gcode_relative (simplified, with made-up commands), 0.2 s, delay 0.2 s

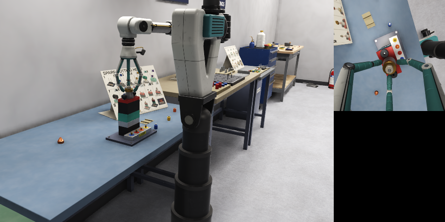R 436 -191 237, 0 0 -100, -61 79 0, 46, tips 0 -29 200, 26 14 200, -25 15 200. Base. Camera -382 926 548, 46 -84 -29, -87 -49 3

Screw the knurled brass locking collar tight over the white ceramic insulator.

G91 G1 X-0.1 Y0.9 Z-0.2 A0.1 B0.1 C22.0 S37.2
M100 (thumb) 0.0 6.1 0.0
M100 (index) -5.1 -3.0 0.1
M100 (middle) 3.8 -2.8 0.1
